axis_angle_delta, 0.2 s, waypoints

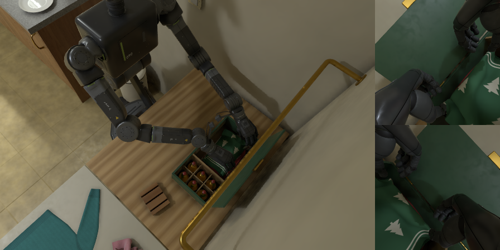R 666 -23 881, 35 0 -94, 90 29 33, 25, tips 15 27 124, 21 66 125, 4 66 125, -13 67 122, -27 69 110. L 668 138 880, 35 0 -94, -89 30 -33, 25, tips 15 -27 124, 21 -67 125, 4 -66 126, -13 -67 122, -28 -68 109. Base. Camera 692 -449 2052, -23 35 -91, 75 66 7

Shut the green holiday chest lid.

right position: -0.6 0.1 1.6; gripper: 2.4; thumb: 0.0 0.0 -0.1; index: 0.0 0.1 0.0; middle: 0.0 0.0 0.0; ring: 0.0 0.0 0.0; little: 0.0 0.0 0.0
left position: -0.6 0.0 1.5; thumb: 0.0 0.0 0.0; index: 0.0 0.0 0.0; middle: 0.0 0.0 0.0; ring: 0.0 0.1 0.0; little: 0.0 0.0 0.0
